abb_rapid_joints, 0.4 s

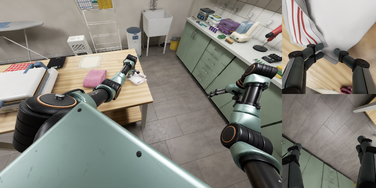R joints 54 0 57 0 -111 -90, 657 -237 162, 0 0 -100, 0 100 0, 126, tips 0 -75 146, 12 74 147, -12 74 147. L joints 42 20 47 2 -76 -10, 647 487 23, 19 26 -95, -98 -1 -20, 22, tips 0 19 145, 12 -20 147, -12 -20 146. Torso joints 810. Camera 117 38 681, 49 30 -82, 53 -85 0
T_ROB_R: MoveAbsJ [54.0,0.0,56.7,-0.1,-110.6,-90.0], vmax, fine, tool0;
T_ROB_R: g_MoveTo 126.1;
T_ROB_R: Set_thumb [0.0,-74.9,145.6];
T_ROB_R: Set_index [11.5,73.6,146.7];
T_ROB_R: Set_middle [-11.5,73.6,146.7];
T_ROB_L: MoveAbsJ [41.9,19.6,46.7,1.9,-76.0,-9.7], vmax, fine, tool0;
T_ROB_L: g_MoveTo 22.3;
T_ROB_L: Set_thumb [0.0,19.5,144.6];
T_ROB_L: Set_index [11.5,-20.2,146.5];
T_ROB_L: Set_middle [-11.5,-19.7,146.3];
Set_torso [810.4];

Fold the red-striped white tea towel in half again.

T_ROB_R: MoveAbsJ [54.0,0.0,56.5,-0.1,-110.5,-90.0], vmax, fine, tool0;
T_ROB_L: MoveAbsJ [35.3,23.3,55.7,6.4,-78.9,-10.0], vmax, fine, tool0;
T_ROB_L: g_MoveTo 26.2;
T_ROB_L: Set_thumb [0.0,23.5,145.6];
T_ROB_L: Set_index [11.5,-20.5,146.6];
T_ROB_L: Set_middle [-11.5,-20.0,146.4];
